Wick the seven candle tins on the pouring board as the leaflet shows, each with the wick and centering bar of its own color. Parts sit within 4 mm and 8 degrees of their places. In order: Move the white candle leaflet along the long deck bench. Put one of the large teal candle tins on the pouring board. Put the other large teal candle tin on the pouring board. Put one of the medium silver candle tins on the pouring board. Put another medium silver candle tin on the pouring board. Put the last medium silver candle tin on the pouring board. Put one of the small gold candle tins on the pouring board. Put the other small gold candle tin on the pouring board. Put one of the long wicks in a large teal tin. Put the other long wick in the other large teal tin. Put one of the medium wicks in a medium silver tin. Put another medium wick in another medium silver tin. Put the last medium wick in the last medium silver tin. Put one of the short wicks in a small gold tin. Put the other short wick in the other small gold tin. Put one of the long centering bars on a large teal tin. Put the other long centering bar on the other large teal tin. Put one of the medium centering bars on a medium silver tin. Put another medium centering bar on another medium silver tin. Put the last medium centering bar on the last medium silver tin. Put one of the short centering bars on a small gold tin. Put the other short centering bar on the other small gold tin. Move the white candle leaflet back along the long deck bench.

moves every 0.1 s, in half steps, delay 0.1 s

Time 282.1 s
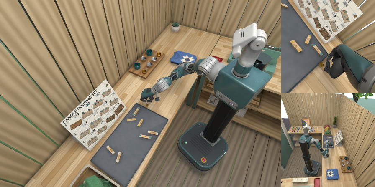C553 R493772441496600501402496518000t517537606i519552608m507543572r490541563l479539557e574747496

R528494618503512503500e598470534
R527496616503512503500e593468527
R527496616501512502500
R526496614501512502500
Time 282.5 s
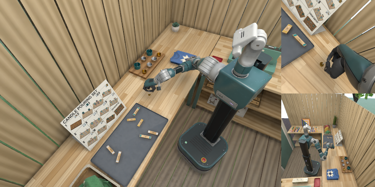C553 R498771464494600503404494526000t517537606i519552608m507543572r490541563l479539557e593741503

R526494614501512502500e576488496
R526494614503512501500e567506480
R526496614503512501500e556522467
R526498614501510502500e545516471
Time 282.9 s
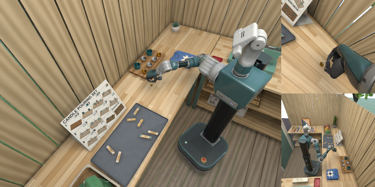C553 R504770488494600503406493533000t517537606i519552608m507543572r490541563l479539557e609738503

R526496613501510502500e533518474
R526496614503512501500e522508485
R526496613503512503500e515500494
R526496613503512503500e506504493
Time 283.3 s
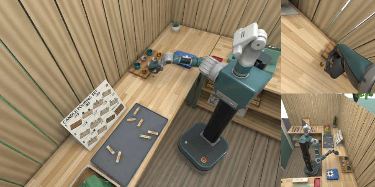C553 R509769512493600504409492540000t517537606i519552608m507543572r490541563l479539557e616741498

R526496613501510502500e497504497
R526496613501510502500
R526494614503510501500
R526494613503512501500e483492516
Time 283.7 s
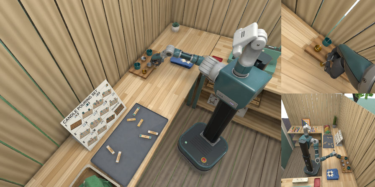C553 R514769535492600504412491547000t517537606i519552608m507543572r490541563l479539557e617741498

R526494613501510502500e470502512
R525496611501508502500e466494518
R526494613
R526494614503504501500
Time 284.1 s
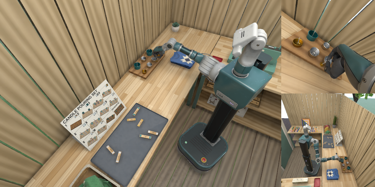C553 R519768559491599505415490552000t517537606i519552608m507543572r490541563l479539557e613739501

R526496613
R524504602
R520514587
R512524558
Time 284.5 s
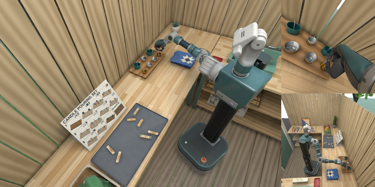C553 R524768582491599505416489554000t517537606i519552608m507543572r490541563l479539557e607732508

R507526529
R503516507
hold
R499498496502500499500
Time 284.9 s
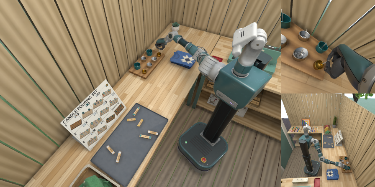C553 R526772591491599506416489554000t517537606i519552608m507543572r490541563l479539557e601730510

hold
hold
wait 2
R498498494
R497498493
